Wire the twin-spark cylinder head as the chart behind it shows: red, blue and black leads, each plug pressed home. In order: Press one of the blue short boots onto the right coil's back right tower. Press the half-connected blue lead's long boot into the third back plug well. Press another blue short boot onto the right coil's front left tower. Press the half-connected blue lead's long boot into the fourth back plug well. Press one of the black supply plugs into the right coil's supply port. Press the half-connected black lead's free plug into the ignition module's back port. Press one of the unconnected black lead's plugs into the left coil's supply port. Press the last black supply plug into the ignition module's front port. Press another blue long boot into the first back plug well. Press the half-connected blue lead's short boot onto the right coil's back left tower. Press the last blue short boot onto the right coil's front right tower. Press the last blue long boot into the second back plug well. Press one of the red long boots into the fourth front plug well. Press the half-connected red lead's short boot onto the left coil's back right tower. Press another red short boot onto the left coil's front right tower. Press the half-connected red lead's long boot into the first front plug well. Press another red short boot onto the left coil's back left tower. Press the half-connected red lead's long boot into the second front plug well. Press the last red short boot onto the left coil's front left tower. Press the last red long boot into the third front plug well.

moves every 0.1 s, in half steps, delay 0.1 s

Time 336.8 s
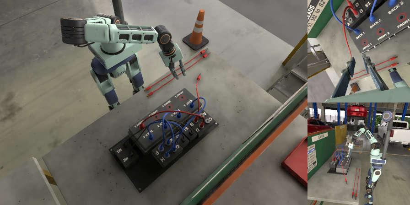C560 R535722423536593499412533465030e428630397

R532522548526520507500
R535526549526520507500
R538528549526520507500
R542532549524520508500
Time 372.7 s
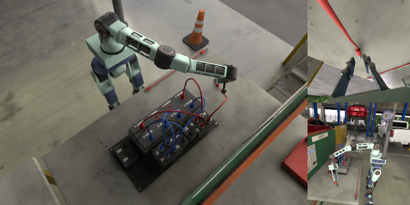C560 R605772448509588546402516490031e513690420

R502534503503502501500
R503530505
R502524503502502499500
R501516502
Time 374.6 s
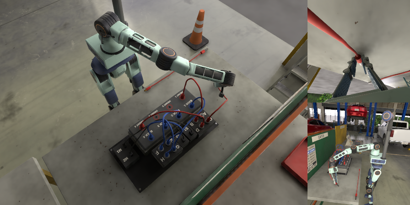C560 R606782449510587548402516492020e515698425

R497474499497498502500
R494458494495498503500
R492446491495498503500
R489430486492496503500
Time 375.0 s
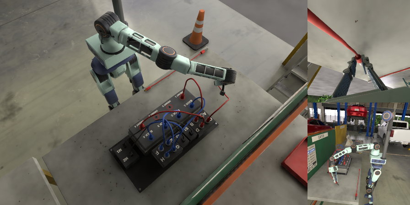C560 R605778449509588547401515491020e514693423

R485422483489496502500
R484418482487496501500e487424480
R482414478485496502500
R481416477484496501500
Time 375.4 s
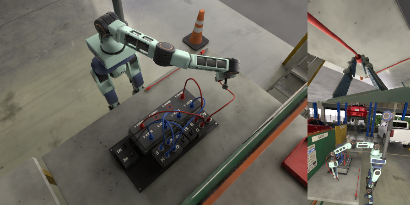C560 R602761446507592539402512487020e511679417

R478420476483494499500
R476420473485494498500
R476420470485494498500
R479424466482496497500
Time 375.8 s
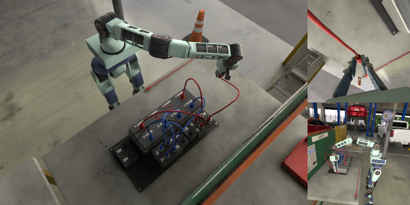C560 R598745441506596529402511483020e506663414

R480428468482496497500
R478426469483494499500
R474424466483494499500
R474426466483494499500
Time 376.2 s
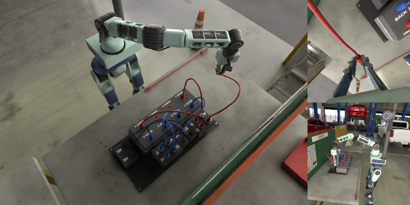C560 R593729434508598516403511478020e499649413

R475428464483494499500
R476430461483492499500
R473432460483492499500
R469432458483494499500
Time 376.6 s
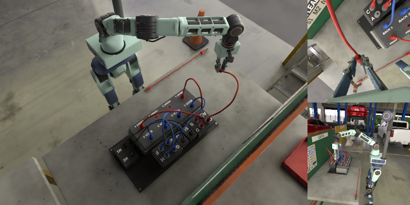C560 R586711425509600502405509471020e493638414

R465432458485494498500
R464434457485494498500
R461436453484494501500
R458442451484494501500
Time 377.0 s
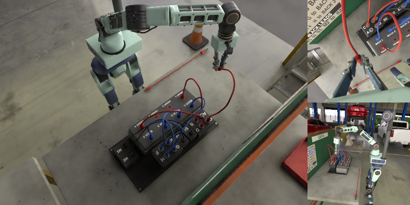C560 R579697416511599490407507465020e484628415

R453448451485494498500
R446452451485494498500
R443454453486496500500
R442460456486498500500
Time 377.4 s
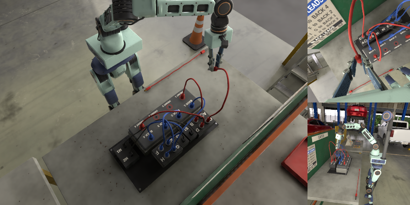C560 R568685405513597478408504460020e472619416

R437468459486498500500
R428476460485498498500
R421486464485500498500e421454535
R416500472483504499500e424454548
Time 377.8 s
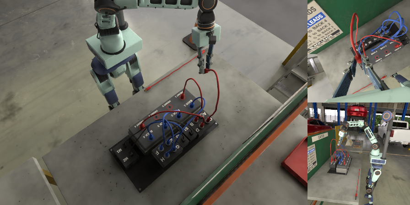C560 R554678396515593468409500458020e456611419

R417514481480508498500e428458554
R420528489480510498500e439462564
R425540497480510498500e455464571
R430550506482512497500
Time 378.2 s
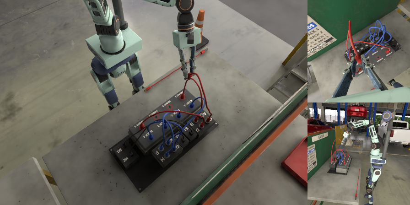C560 R536681391515587454407497463020e440601431

R438558510482512497500
R448568511482512494500
R458574512482512494500
R470574512485510495500e535498518
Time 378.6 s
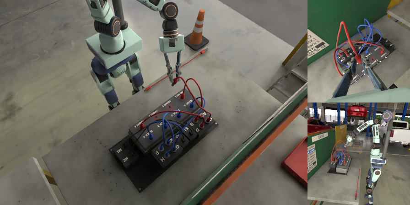C560 R523694392513579440404495471020e437595447

R481572512488508496500e529514449
R489578505491510494500e541530406
R497586502490508492500e560544392
R506588506489506493500e577558393
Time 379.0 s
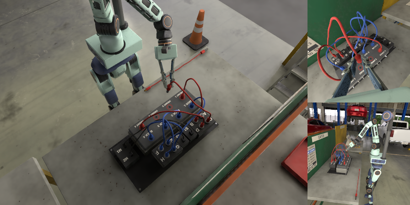C560 R518711394512572432402496479020e445598441

R510586505489506493500e587570406
R513578501491506494500e583572425
R512570500492504495500e573568443
R511558498495502496500e557558460
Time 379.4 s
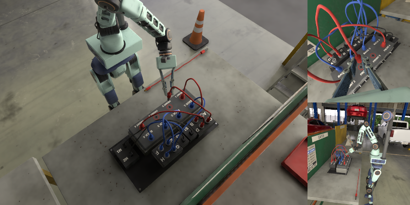C560 R520728394512566426401499483020e463612420

R509548499496502498500e546550469
R506536499
R503528498499500498500
R502516499
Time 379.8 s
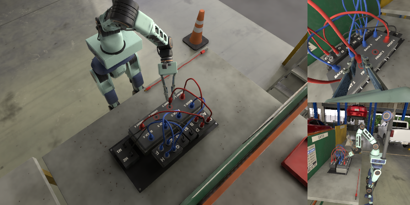C560 R522741394512563423401500485020e473623412

hold
hold
hold
hold
R497504499
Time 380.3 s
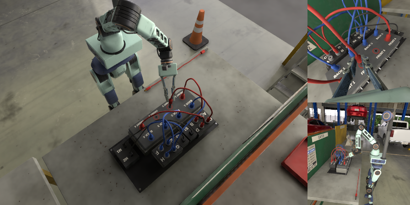C560 R522743394512563423401501485020e475625411

R496506498497502499500
R497508499496502500500
R500506500
R500506500
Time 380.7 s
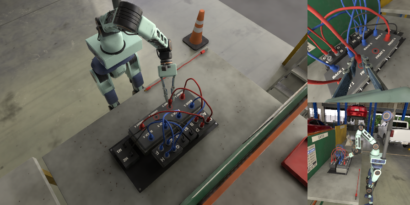C560 R522744393512562422401501486020e477626411

R498506501
R498508501
R500510500
R500512500
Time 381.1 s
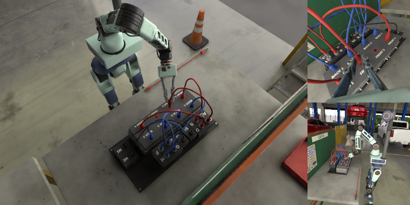C560 R522745393512561421401500486020e478628411

R498512501
R499508503
R499508503
R498510501
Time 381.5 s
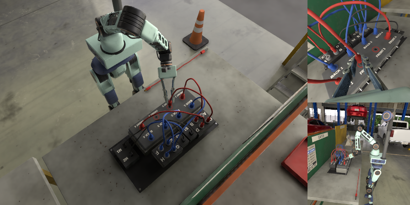C560 R522747393512560421401501486020e479630410

R498512501
R498512501
R498512501
R498514501
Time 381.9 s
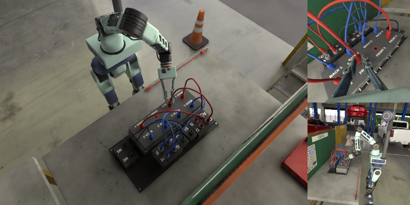C560 R522749393512560421401501486020e481631409

R498514501
R498512501
R500516500
R500518500
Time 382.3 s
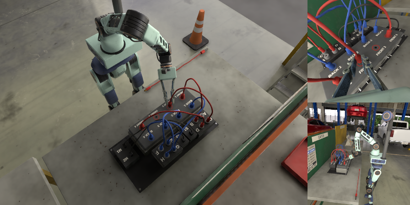C560 R522751393512560421401501486020e482633409

R500522500e501518487
R499524498
R499524498
R500520500
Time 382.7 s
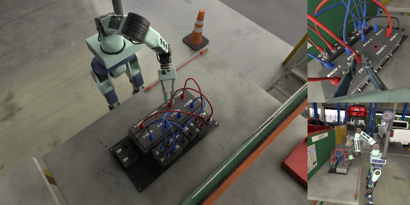C560 R522752393512560421401501486020e483636408

R500520500503500501500
R500520500
R500522500
R500522500
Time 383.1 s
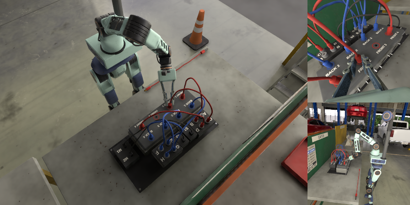C560 R522755393512559421401501486020e484637407

R500524500
R502502499500500500500
R502502499503500501500
hold
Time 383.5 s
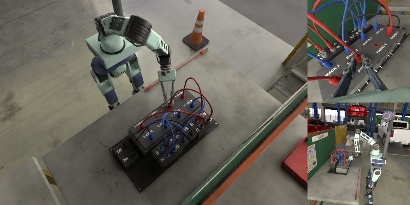C560 R522755393512559420401501486020e485638407

hold
hold
hold
R500500500503500501500
R500498500
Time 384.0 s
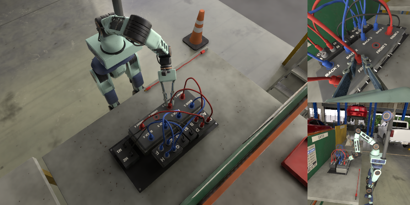C560 R522755393512560421401501486020e484637407

R498496501
hold
hold
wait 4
R498502501500500500515
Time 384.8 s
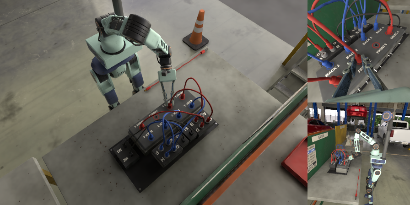C560 R522755393512561421401501486020e483636407

R498506501500500500508
hold
hold
R498494508501500502500
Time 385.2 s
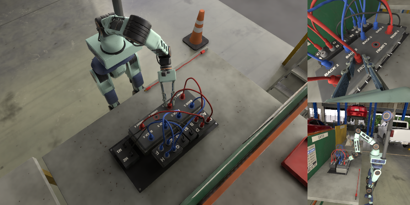C560 R522756393512561421401501486028e484637407

R497484521500500504500
R494476532501500509500
R491472539502500515500e504478521
R489474540503498524500e505480520
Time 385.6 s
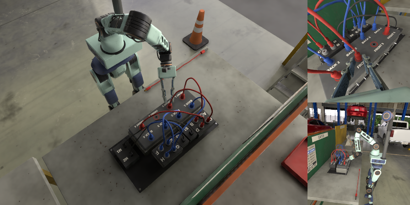C560 R521752399509562422401496485028e484634410

R488478538503496531500e508482524
R488484533505492535500e508486521
R487490532505488535500e507490515
R485492526507488534500
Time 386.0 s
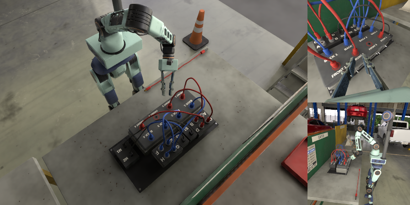C560 R517747407498565424406474480028e486630414

R485494526506488532500
R485494526507486531500
R484496524508484532500
R483498522508486532500
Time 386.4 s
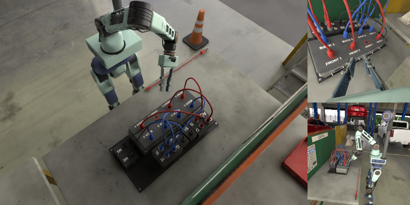C560 R514746412491568427415456470028e487629417

R484500524509486530500
R484500524509484530500
R484500524509484530500e504508495
R486500523512484530500e505510492
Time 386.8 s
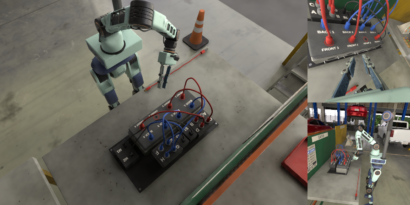C560 R509745418482569430435439456028e488628418

R487500520512484530500
R485502521511482529500
R486504523512482528500
R485504521512482528500
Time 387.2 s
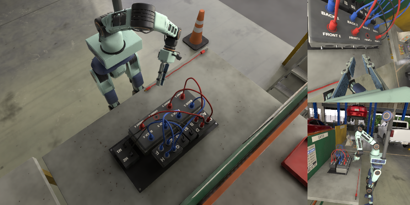C560 R506745422476571434453432444028e489630417

R484504519512484528500
R486504518512484528500
R486506518515482528500
R486508518515482528500e507522489
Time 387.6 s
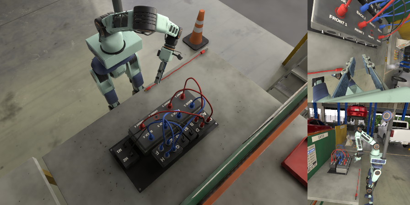C560 R502745427469572438479431431028e491633417

R485508517514482527500e510524489
R485510517514482527500e511522491
R485512517514482527500
R486512516516482525500
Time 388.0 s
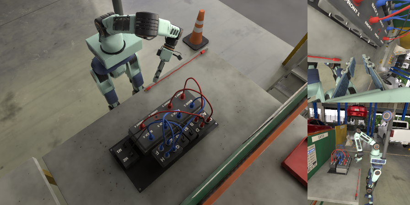C560 R498746430463572441503438422028e493637415

R487512517516482525500
R486514518518482524500
R487516517518482524500
R486518516518482524500
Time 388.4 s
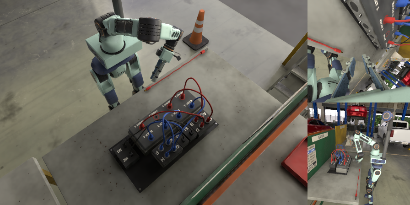C560 R496748433458572444523449417028e495642414

R483520515519482526500
R483522515518482524500e511538488
R485524514518482524500
R487528513519482523500
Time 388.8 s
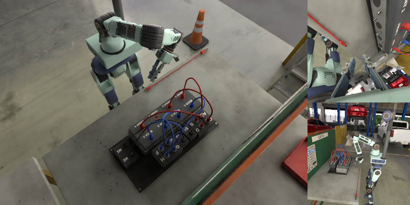C560 R492753437451571448545469416028e498649412

R487530513519482523500
R485540514521482522500
R484550512520482521500
R486554508515486517500
